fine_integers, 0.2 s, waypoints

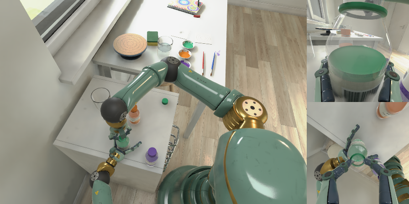R 427 -56 141, 0 0 -100, -74 -68 0, 18, tips 0 -15 96, 0 14 96. L 417 -84 71, -26 -97 1, -97 26 1, 83, tips 0 49 96, 0 -49 97. Camera 290 144 701, 10 -54 -83, -97 -24 4
42734,-5632,14135,28771,-12606,-43,1800,0,-1489,9598,0,1401,9616,41727,-8363,7123,10151,-13125,10141,8320,0,4948,9648,0,-4911,9675

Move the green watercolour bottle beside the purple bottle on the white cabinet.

42745,-5700,14113,28771,-12606,-46,334,0,-288,9138,0,-390,8819,41732,-8358,7121,10157,-13129,10137,8318,0,4949,9618,0,-4912,9677
